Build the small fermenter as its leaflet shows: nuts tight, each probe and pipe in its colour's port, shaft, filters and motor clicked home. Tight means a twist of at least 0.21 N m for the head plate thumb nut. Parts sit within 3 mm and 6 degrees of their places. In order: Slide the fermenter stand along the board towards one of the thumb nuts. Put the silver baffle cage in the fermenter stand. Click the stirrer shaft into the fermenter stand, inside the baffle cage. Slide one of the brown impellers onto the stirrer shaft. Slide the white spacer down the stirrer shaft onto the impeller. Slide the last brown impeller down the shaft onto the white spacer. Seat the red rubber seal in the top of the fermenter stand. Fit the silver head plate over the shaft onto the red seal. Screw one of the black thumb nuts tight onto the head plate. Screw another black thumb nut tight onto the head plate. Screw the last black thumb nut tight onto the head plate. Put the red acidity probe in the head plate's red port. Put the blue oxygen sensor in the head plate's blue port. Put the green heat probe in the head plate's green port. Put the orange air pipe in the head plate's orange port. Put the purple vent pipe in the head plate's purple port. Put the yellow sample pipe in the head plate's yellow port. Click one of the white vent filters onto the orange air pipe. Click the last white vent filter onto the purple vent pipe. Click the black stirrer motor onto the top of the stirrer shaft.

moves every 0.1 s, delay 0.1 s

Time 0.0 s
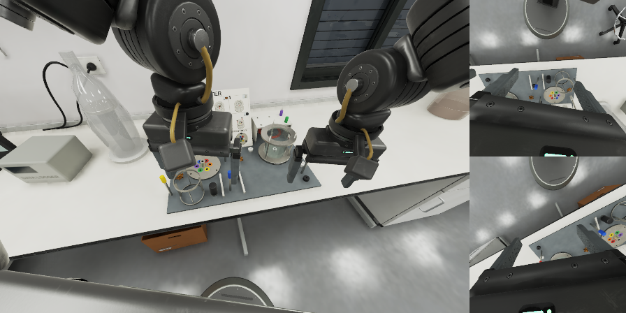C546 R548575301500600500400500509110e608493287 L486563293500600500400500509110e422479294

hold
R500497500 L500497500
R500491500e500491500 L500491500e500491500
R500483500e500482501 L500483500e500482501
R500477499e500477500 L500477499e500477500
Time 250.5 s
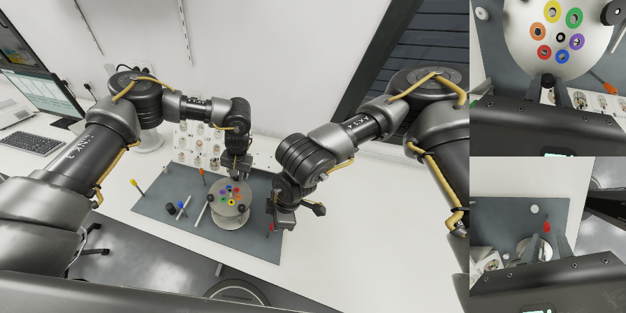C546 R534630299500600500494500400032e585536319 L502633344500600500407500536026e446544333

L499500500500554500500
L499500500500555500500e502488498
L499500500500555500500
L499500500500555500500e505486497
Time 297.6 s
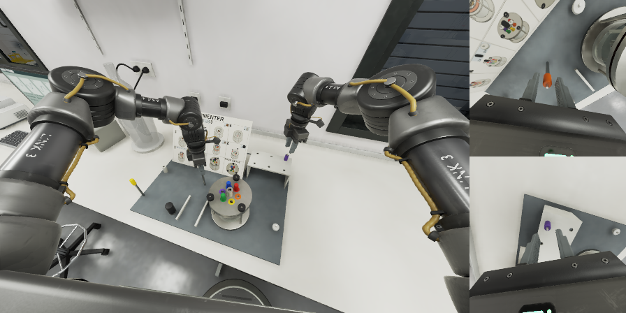C546 R563625380500600500520500402032e577537320 L464640361500600500527500404026e419541331

hold
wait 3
L500498500
L500489500
L500478500
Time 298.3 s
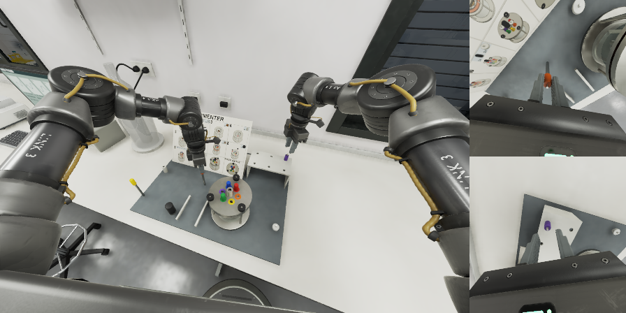C546 R563625380500600500520500402032e577537320 L463640361500600500527500404016e419541331

L500472500
L501472500
L501482500
L500494500
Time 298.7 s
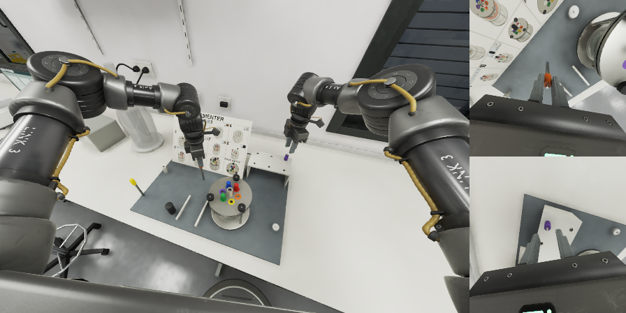C546 R563625380500600500520500402032e577537320 L464629361500600500527500404016e417535330

hold
hold
L504492497500503500500
L509483492500507500500e504485497
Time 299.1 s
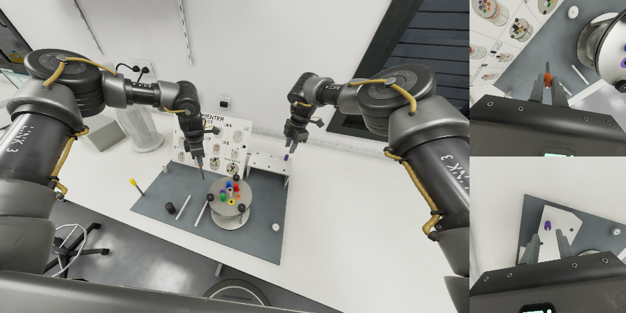C546 R563625380500600500520500402032e577537320 L464628361500600500527500404016e418534329

L515473485500512500500e507476495
L520466481500516500500
L522462480500519500500
L522463480499519500500
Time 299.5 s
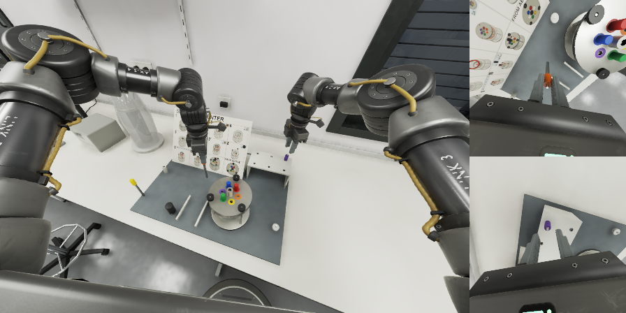C546 R563625380500600500520500402032e577537320 L471616355500600501507501400016e420525327

L521463480499518500500
L520463481499518500500
L520464480500518500500
L522465479500518500500
